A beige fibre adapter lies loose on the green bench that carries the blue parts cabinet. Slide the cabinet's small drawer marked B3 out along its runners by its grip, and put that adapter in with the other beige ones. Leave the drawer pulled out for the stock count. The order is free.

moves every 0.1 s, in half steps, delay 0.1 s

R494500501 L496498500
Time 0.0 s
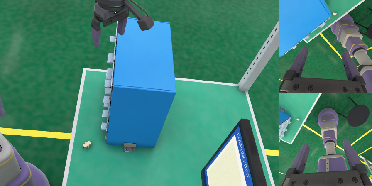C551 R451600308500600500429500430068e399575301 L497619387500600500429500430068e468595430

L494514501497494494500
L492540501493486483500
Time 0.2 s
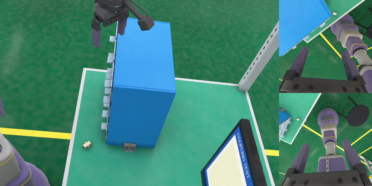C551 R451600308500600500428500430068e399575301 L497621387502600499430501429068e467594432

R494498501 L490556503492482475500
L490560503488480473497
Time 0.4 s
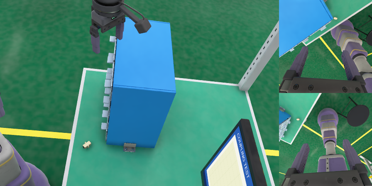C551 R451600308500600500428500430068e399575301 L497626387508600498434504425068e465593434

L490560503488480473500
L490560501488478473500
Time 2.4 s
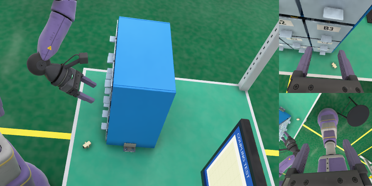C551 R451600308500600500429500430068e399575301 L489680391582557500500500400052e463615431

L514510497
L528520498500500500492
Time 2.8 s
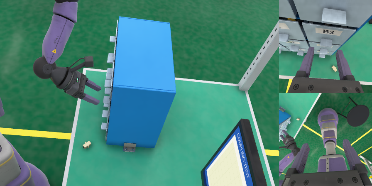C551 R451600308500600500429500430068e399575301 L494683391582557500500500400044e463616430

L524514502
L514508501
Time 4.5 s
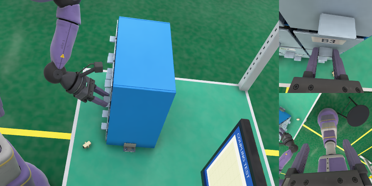C551 R451600308500600500429500430068e399575301 L499687390582558499499500400027e464617428

L442500503
L427498504
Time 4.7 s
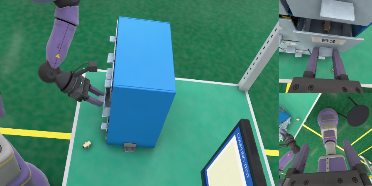C551 R451600308500600500429500430068e399575301 L494687390582557499499500400027e464618428

L421500505
L421500503
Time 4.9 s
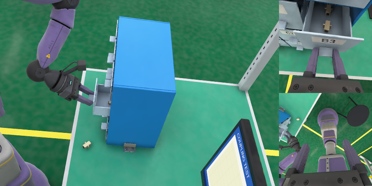C551 R451600308500600500429500430068e399575301 L483687391582557499499500400028e462622428

L426500502
L434500500
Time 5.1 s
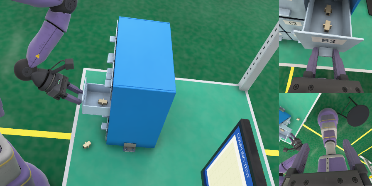C551 R451600308500600500429500430068e399575301 L475687391582557499499500400028e460625428

L448500500e493522485
L460500501
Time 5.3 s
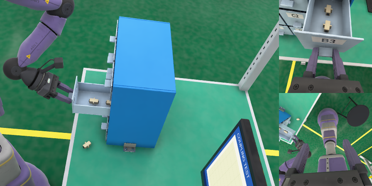C551 R451600308500600500429500430068e399575301 L469687391582557499499500400027e459628426

L478500502
L492500501
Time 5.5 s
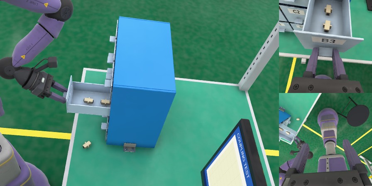C551 R451600308500600500429500430068e399575301 L467687391582557499499500400027e458629426

hold
hold
L496500502500500500526
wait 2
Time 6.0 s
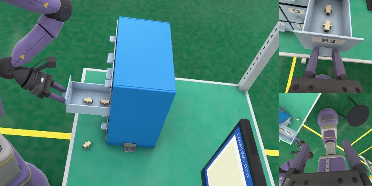C551 R451600308500600500429500430068e399575302 L467687391582557499499500400027e458629426

hold
hold
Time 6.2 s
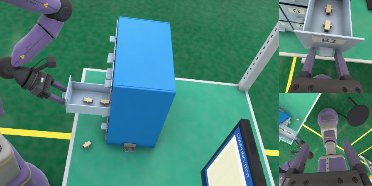C551 R451600308500600500429500430068e399575302 L467687391582557499499500400051e458629426

hold
L487496491500498502500
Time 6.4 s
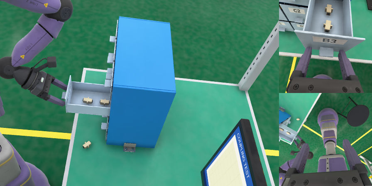C551 R451600308500600500429500430068e399575301 L467687391582557499499500400053e458629426

L471490482500494504500
L469498465498486506500
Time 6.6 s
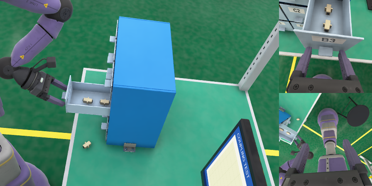C551 R451600308500600500429500430068e399575301 L465687390581558500500500400053e457631425

L482520446497478512503
L501538440497474516497
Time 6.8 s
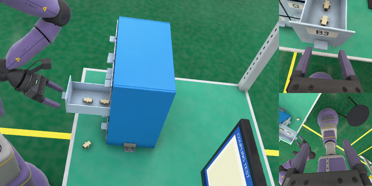C551 R451600308500600500429500430068e399575301 L462687385579561505507499400053e456635420

L517546445495472516500
L528548456495470516496
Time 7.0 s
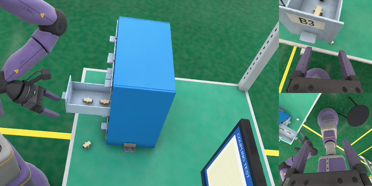C551 R451600308500600500429500430068e399575302 L464692378575565512518498402051e455639414

L535550469495472516500
L540552477495472516500
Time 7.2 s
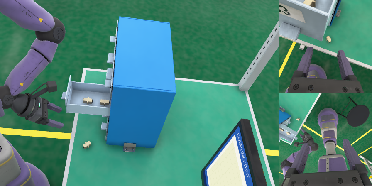C551 R451600308500600500429500430068e399575302 L467698374569570520529498404050e454641409

L544552482495472518500e503504458
L541550485495474516500
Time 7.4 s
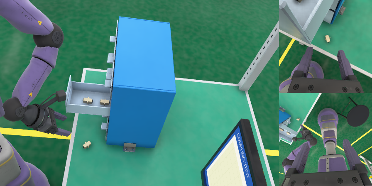C551 R451600308500600500429500430068e399575301 L472705371562574526540499408050e454641405

L537544491495478512503
L523530494495486508500
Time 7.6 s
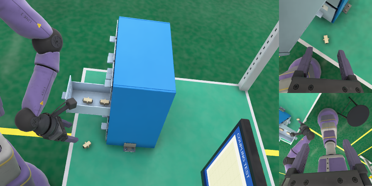C551 R451600308500600500429500430068e399575301 L477711370555578531549500413050e453642401

L508510499
L500498502498500500495
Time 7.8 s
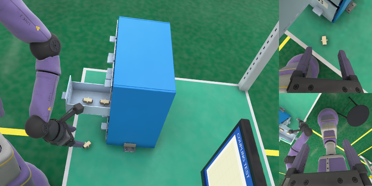C551 R451600308500600500428500430068e399575301 L479713369551580532553500415053e453642399

hold
hold
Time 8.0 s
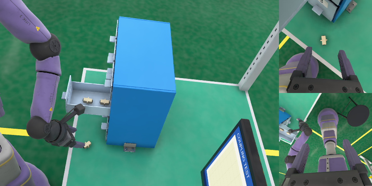C551 R451600308500600500428500430068e399575301 L479713369551580532553500415053e453642400

hold
hold
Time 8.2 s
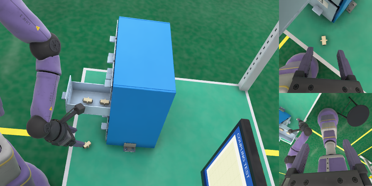C551 R451600308500600500429500430068e399575301 L480713369551580532553500415048e453642400

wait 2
L496496502
hold
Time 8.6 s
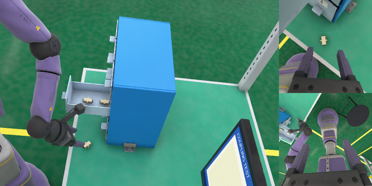C551 R451600308500600500429500430068e399575301 L479713369551580532553500415048e453642400

L496498500
L496498500
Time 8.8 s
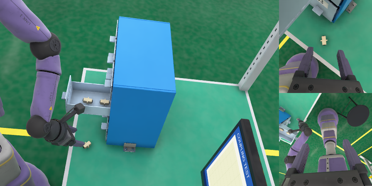C551 R451600308500600500429500430068e399575301 L479713369551580532553500415048e453642400

hold
L496500502
R496510502e504512502 L494510501e476528504
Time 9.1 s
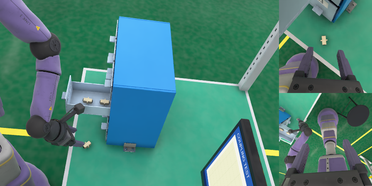C551 R451600308500600500429500430068e399575301 L479713369551580532553500415048e453642400

R496526502e504526502 L494524500e451558512
R494534499e502536500 L496534502e441570509
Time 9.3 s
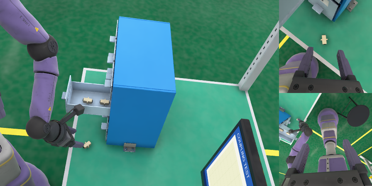C551 R451602308500600500429500430068e399576301 L479715369551580532553500415048e451645401

R494532499e502534500 L498530502e440566501
R494520501e502520502 L498518502e440548493
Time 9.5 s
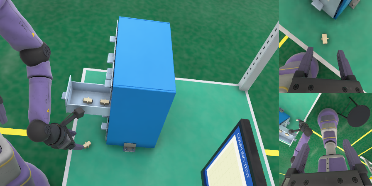C551 R451607308500600500429500430068e399582301 L479720369551580532553500415048e441656402

Le455524490
hold
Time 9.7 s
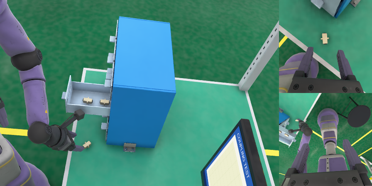C551 R451608308500600500429500430068e399582301 L479721369551580532553500415048e438658402

L498498502
R496500500
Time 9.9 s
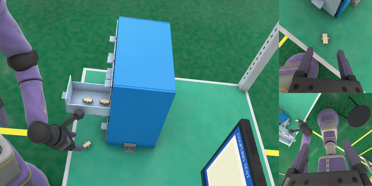C551 R451608308500600500429500430068e399582301 L479721370551580532553500415048e435659402

hold
L504508504500502500497
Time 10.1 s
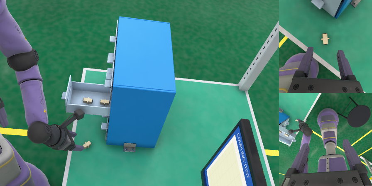C551 R451608308500600500429500430068e399582301 L479721370551580532553500415048e435659402

L515526513500504500500
L525538518500504500504
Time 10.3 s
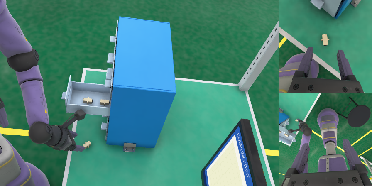C551 R451608308500600500429500430068e399582301 L481724371552580531552500414046e436659401

L527538516500506500500
L523532514
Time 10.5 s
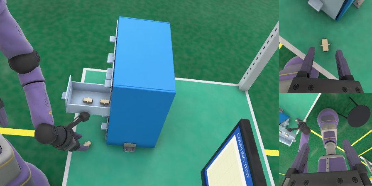C551 R451608308500600500429500430068e399582301 L484728372552580531551500414042e436659400

L517524511500504500500
L509514509
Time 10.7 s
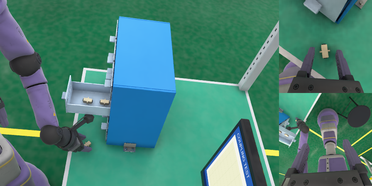C551 R451608308500600500429500430068e399582301 L487732374552580530549500413042e438658397

L502504504
L498498500500500500503
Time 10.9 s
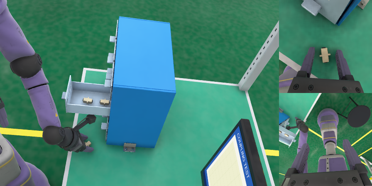C551 R451608308500600500429500430068e399582301 L487733375553580530549500413042e439658396

hold
L498496500500500500460
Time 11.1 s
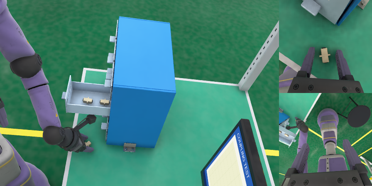C551 R451608308500600500429500430068e399582301 L487733375552580530549501413045e439658396

L498498502500500500460
L496498502500500500460
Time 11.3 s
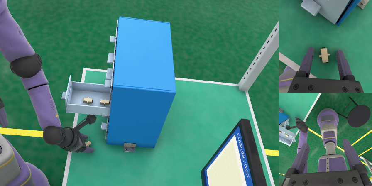C551 R451608308500600500429500430068e399582301 L487733375552580530549501413044e439658396

L496496500500500500463
hold
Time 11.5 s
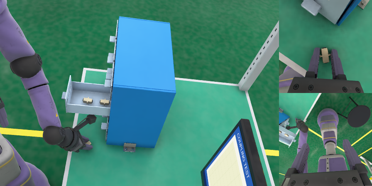C551 R451608308500600500429500430068e399582301 L487733375552580530549501413021e439658396

hold
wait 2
L494476500
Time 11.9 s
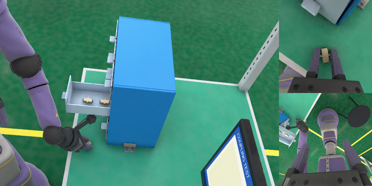C551 R451608308500600500429500430068e399582301 L487733375552580530549501413021e439658396

L492450497
L490428497
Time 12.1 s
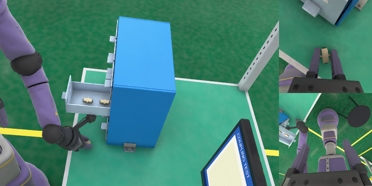C551 R451608308500600500429500430068e399582301 L487728374552580529549500413021e438658401

L490414495
L491410491500502502500
